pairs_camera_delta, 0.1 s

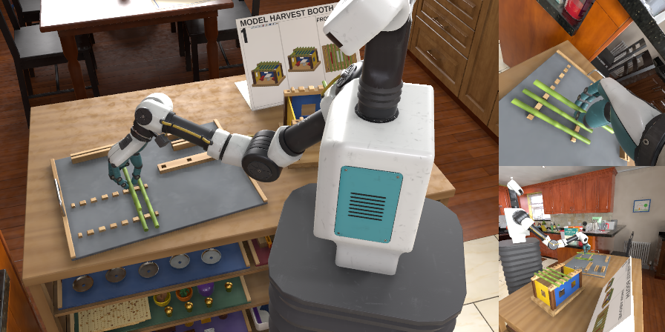R -321 42 1514, 2 77 64, -92 27 -30, 8, tips 15 35 124, 24 58 126, 6 57 126, -10 41 58, -22 41 52. Base. Camera 1076, -2 -77 -64

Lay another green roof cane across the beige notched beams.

position x=+25 y=-29 z=+4 rotation rx=-0.1 ry=-1.6 rz=-1.5 grip=-8 thumb thumb_x=+1 thumb_y=+8 thumb_z=-2 index index_x=+0 index_y=-4 index_z=-2 middle middle_x=+0 middle_y=-4 middle_z=-2 ring ring_x=+0 ring_y=+0 ring_z=+0 little little_x=+1 little_y=-1 little_z=+1 | base forward=+0 left=+0 turn_left=+0.0
